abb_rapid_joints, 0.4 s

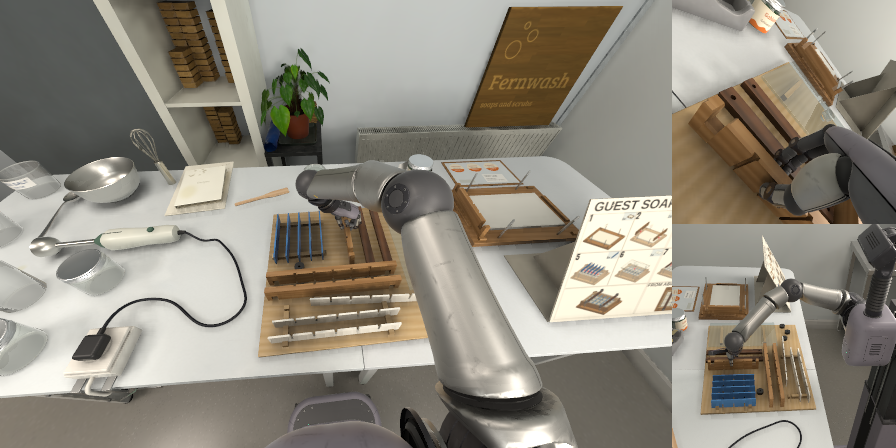R joints 113 -1 35 64 114 85 -43, 568 -86 49, 0 0 -100, 0 -100 0, 12, tips 13 26 105, 20 50 106, 5 50 106, -9 34 55. Torso joints 844. Base. Head -6 49. Camera 129 -9 564, 66 -6 -75, -10 -100 0
MoveAbsJ [113.3,-1.2,35.2,64.3,114.1,84.7,-43.0], vmax, fine, tool0;
g_MoveTo 11.6;
Set_thumb [12.8,25.7,105.0];
Set_index [20.4,50.1,105.9];
Set_middle [5.2,49.9,105.7];
Set_ring [-8.6,33.7,55.1];
Set_torso [844.2];
Set_base [0.0,0.0,0.0];
Set_head [-5.6,48.7];

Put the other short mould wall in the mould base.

MoveAbsJ [115.3,-0.8,35.9,64.8,114.7,86.1,-43.8], vmax, fine, tool0;
g_MoveTo 0.0;
Set_thumb [14.6,47.4,97.1];
Set_index [18.2,38.9,102.3];
Set_middle [5.2,42.0,101.3];
Set_ring [-8.6,33.7,53.1];
Set_base [0.1,-0.2,0.0];
